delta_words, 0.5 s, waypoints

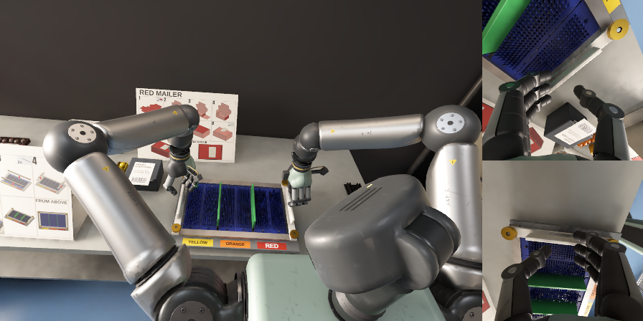R 266 710 598, 9 100 0, 21 -2 -98, 36, tips 0 -28 145, 23 25 146, 0 26 146, -23 26 146. L -131 718 605, -2 100 -2, -72 -3 -69, 37, tips 0 27 144, 23 -25 146, 0 -27 146, -23 -25 146. Base. Camera 806, 7 68 73, 99 -11 0

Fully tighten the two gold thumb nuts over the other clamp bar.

R left 1 near 59 tipnear 1 ccw 55 tipright 1 open 1t500500500i500500500m500501500r500500500 L right 2 near 73 tipaway 3 cw 6t500500500i500500500m500500500r500500500 B500500500
